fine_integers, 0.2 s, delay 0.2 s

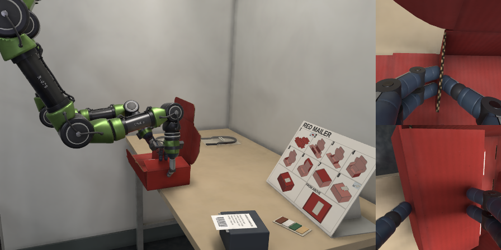R 582 -94 89, -2 51 -86, -3 86 51, 66, tips 0 -41 146, 12 42 147, -12 42 147. L 616 158 65, 51 -3 -86, -5 -100 0, 0, tips 0 9 144, 12 -5 145, -12 -5 146. Base. Camera 234 -1253 553, 34 91 -24, 94 -35 2
58186,-9394,8854,454,-30208,-8235,6581,0,-4128,14558,1152,4170,14688,-1151,4156,14672,61588,15772,6465,30113,-666,8314,0,0,856,14377,1151,-498,14504,-1152,-509,14568,0,0,0

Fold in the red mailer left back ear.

58246,-9229,7564,713,-30557,-6631,6543,0,-4200,14558,1152,4011,14690,-1151,3991,14670,61542,15802,6482,30084,-658,8342,0,0,-1753,12771,1151,1494,13330,-1151,1982,13170,-1,0,0
